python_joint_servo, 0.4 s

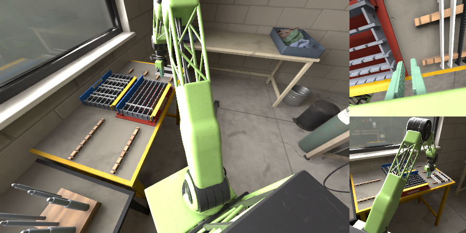R joints 12 37 99 0 44 -58, 846 -160 73, -1 0 -100, 73 -68 -1, 15. Torso joints 559. Base. Camera 9 159 627, 58 -30 -76, -46 -89 0
arm.servo_j([0.202, 0.644, 1.731, 0.002, 0.774, -1.019])
arm.gripper.move(0.015)
torso.move(0.559)
base.move(0.000, 0.000, 0.000)

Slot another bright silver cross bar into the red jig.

arm.servo_j([0.263, 0.736, 1.563, -0.002, 0.843, -1.077])
